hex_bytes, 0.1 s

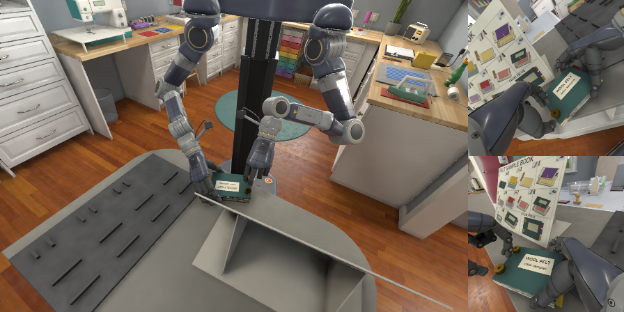R -4 573 457, 69 72 -10, -7 -7 -100, 96, tips 12 -14 121, 21 116 118, 2 93 125, -12 117 116, -28 114 95. L 98 538 478, -2 100 0, 34 0 94, 35, tips 15 -22 124, 24 -72 125, 6 -72 125, -10 -40 66, -21 -39 60. Base. Camera 597, 5 69 73, 100 -7 0

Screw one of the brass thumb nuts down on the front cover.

8008008008008008000008008008008008008008008008008008008008008008007F67FD7F680A7E77DFA22800800800800800800800800800800800800800800800800800800
